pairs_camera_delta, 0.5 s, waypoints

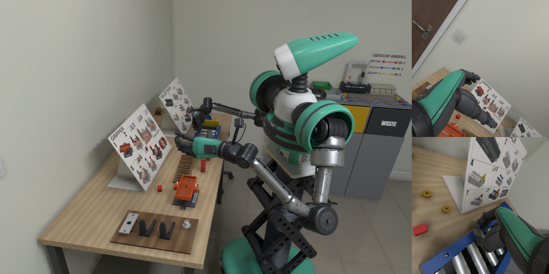R -52 -45 1718, -3 89 46, -40 -44 81, 14, tips 8 33 123, 25 60 124, 6 65 125, -10 43 56, -22 42 51. L -42 -12 1006, -36 -35 86, 93 -12 34, 96, tips 15 12 123, 21 -106 124, 4 -106 125, -13 -107 122, -28 -104 102. Base. Camera 1686, 3 -88 -47

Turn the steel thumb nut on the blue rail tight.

R: position x=+2 y=-1 z=+1 rotation rx=+0.0 ry=+0.7 rz=+0.1 grip=+4 thumb thumb_x=+0 thumb_y=-3 thumb_z=+0 index index_x=+1 index_y=+2 index_z=+0 middle middle_x=+0 middle_y=+2 middle_z=+0 ring ring_x=+0 ring_y=+0 ring_z=+0 little little_x=+0 little_y=+0 little_z=+0 | L: position x=+1 y=-1 z=+0 rotation rx=+0.0 ry=-0.1 rz=+0.1 | base forward=+0 left=+0 turn_left=+0.1
